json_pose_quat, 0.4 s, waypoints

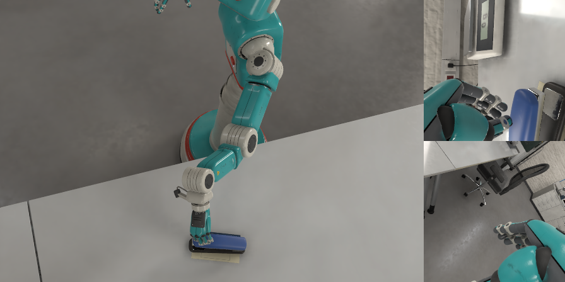R 299 30 1089, 0 0 -100, 100 0 0, 63, tips 10 -8 81, 14 69 82, 3 70 83, -8 70 80, -19 69 68. L 354 533 820, -31 30 -90, -55 -83 -9, 4, tips 10 -24 82, 14 -38 83, 2 -38 83, -8 -38 81, -18 -39 72. Camera 569 812 1978, -24 -40 -88, -94 31 12
{"right": {"position": [0.299, 0.030, 1.089], "rotation": [0.002, -0.707, -0.707, 0.000], "gripper": 0.063, "thumb": [0.010, -0.008, 0.081], "index": [0.014, 0.069, 0.082], "middle": [0.003, 0.070, 0.083], "ring": [-0.008, 0.070, 0.080], "little": [-0.019, 0.069, 0.068]}, "left": {"position": [0.354, 0.533, 0.820], "rotation": [0.103, -0.936, 0.273, 0.197], "gripper": 0.004, "thumb": [0.010, -0.024, 0.082], "index": [0.014, -0.038, 0.083], "middle": [0.002, -0.038, 0.083], "ring": [-0.008, -0.038, 0.081], "little": [-0.018, -0.039, 0.072]}}

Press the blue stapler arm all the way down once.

{"left": {"position": [0.354, 0.534, 0.789], "rotation": [0.102, -0.937, 0.270, 0.197], "index": [0.014, -0.037, 0.083]}}
